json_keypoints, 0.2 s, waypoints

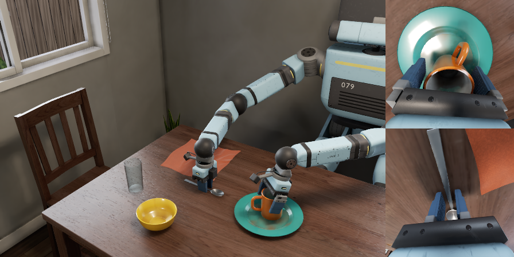R 790 -378 12, 1 0 -100, -100 1 -1, 24. L 797 -102 67, 23 -20 -95, -65 -76 0, 94. Camera 1816 351 939, -70 -53 -47, -59 81 -3
{"right": {"points": [789.4, -378.2, 132.2, 812.2, -378.0, 12.4, 768.3, -377.7, 12.1]}, "left": {"points": [769.4, -78.4, 181.5, 759.8, -145.6, 67.2, 833.5, -58.5, 66.8]}}

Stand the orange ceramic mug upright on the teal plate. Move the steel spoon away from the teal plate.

{"right": {"points": [789.0, -378.2, 149.2, 811.3, -378.0, 29.3, 767.4, -377.7, 29.1]}, "left": {"points": [765.7, -74.7, 199.1, 756.1, -141.4, 84.6, 829.7, -54.3, 84.5]}}
